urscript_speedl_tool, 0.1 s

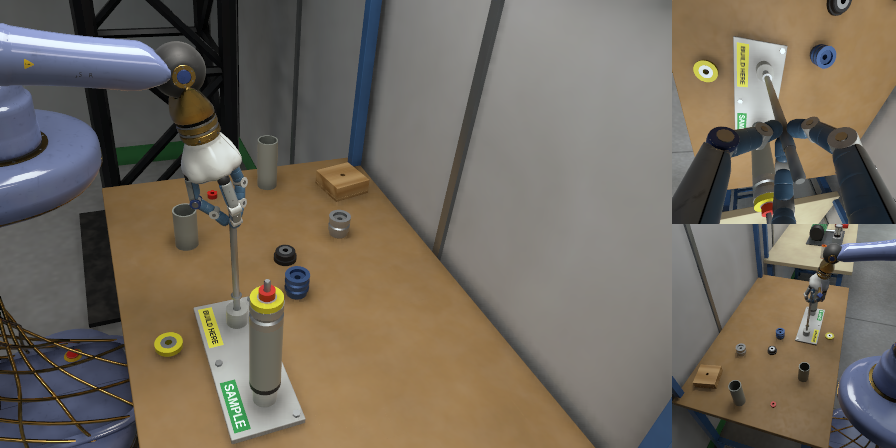R -124 541 756, 26 96 2, 96 -26 3, 7, tips 0 -11 145, 10 6 145, -10 5 145. Base. Camera 791, 5 58 81, 100 -9 0

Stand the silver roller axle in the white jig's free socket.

speedl(in_tool([-0.002, -0.005, 0.022, 0.00, 0.00, 0.00]), a=5)
rq_move(255)
set_thumb([0.000, 0.000, 0.000])
set_index([0.000, 0.000, 0.000])
set_middle([0.000, 0.000, 0.000])
set_base([0.000, 0.000, 0.00])
